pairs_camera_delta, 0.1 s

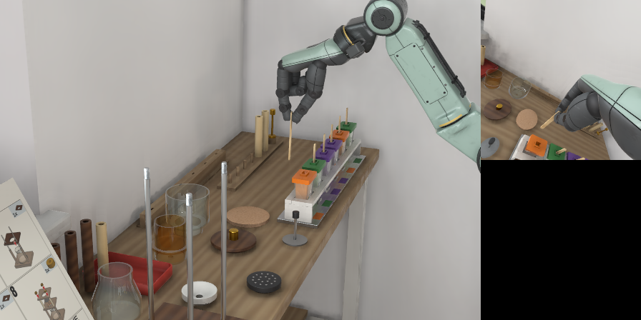R 101 -90 1543, -18 90 39, -88 -32 35, 0, tips 19 49 148, 22 64 150, 8 54 76, -14 52 67. Base. Camera 681, 1 -94 -35

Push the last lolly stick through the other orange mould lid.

position x=+21 y=+6 z=+4 rotation rx=+0.0 ry=+0.2 rz=-0.3 thumb thumb_x=+1 thumb_y=+13 thumb_z=-5 index index_x=+2 index_y=-13 index_z=-5 middle middle_x=+0 middle_y=+0 middle_z=+0 ring ring_x=+0 ring_y=+0 ring_z=+0 | base forward=+0 left=+0 turn_left=+0.0
